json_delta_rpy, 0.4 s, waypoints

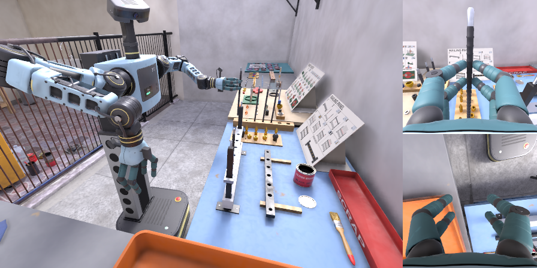R 272 -458 222, 0 0 -100, 18 98 0, 59, tips 19 -38 131, 19 37 131, -19 37 131, -19 -37 131. L 530 257 339, 99 -14 -1, -14 -99 -1, 7, tips 19 11 131, 19 -12 131, -19 -13 131, -19 11 131. Base. Camera 557 -865 618, -20 86 -47, 98 21 -3

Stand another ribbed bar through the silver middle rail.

{"right": {"thumb": {"thumb_x": 0.0, "thumb_y": -0.2, "thumb_z": 0.0}, "index": {"index_x": 0.0, "index_y": 0.4, "index_z": 0.0}, "middle": {"middle_x": 0.0, "middle_y": 0.4, "middle_z": 0.0}, "ring": {"ring_x": 0.0, "ring_y": -0.4, "ring_z": 0.0}}, "left": {"position": {"x": -38.8, "y": -166.2, "z": 31.5}, "rotation": {"roll": -0.9, "pitch": -0.7, "yaw": -18.3}, "grip": 0.00, "thumb": {"thumb_x": 0.0, "thumb_y": -2.8, "thumb_z": -1.1}, "index": {"index_x": 0.0, "index_y": 5.2, "index_z": -2.1}, "middle": {"middle_x": 0.0, "middle_y": 5.4, "middle_z": -2.1}, "ring": {"ring_x": 0.0, "ring_y": -5.5, "ring_z": -2.2}}, "base": {"forward": -0.1, "left": 0.0, "turn_left": 0.0}}
